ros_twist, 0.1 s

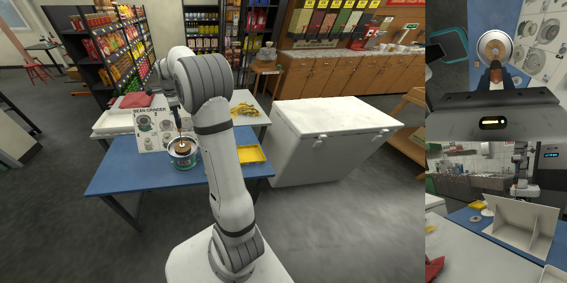R 620 -26 1150, 2 -2 -100, 99 -14 3, 24. Camera -4 111 1558, 64 -35 -68, -48 -88 0

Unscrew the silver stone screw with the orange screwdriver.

twist: {linear: {x: 0.000, y: 0.000, z: 0.000}, angular: {x: -0.03, y: 0.00, z: 1.30}}
gripper: {position: 0.014}
